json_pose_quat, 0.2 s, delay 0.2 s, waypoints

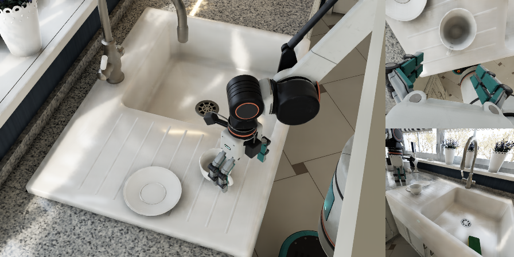R 377 142 970, 0 0 -100, -48 -88 1, 120. Camera 240 846 1948, 22 -62 -76, -95 -33 -1
{"arm": {"position": [0.377, 0.142, 0.970], "rotation": [0.003, 0.969, -0.249, -0.002], "gripper": 0.120}}

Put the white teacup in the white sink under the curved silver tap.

{"arm": {"position": [0.392, 0.133, 0.967]}}
